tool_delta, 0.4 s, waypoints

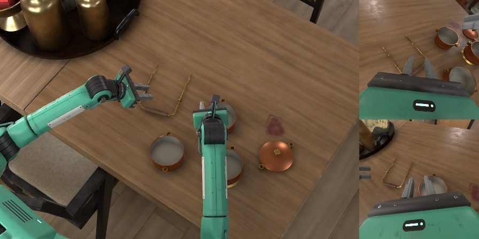R 16 1779 994, -7 57 82, 100 0 8, 28. L -192 1803 1064, 71 64 30, 40 0 -92, 30. Camera 2714, -4 88 47, 100 4 0

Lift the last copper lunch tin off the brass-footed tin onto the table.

done
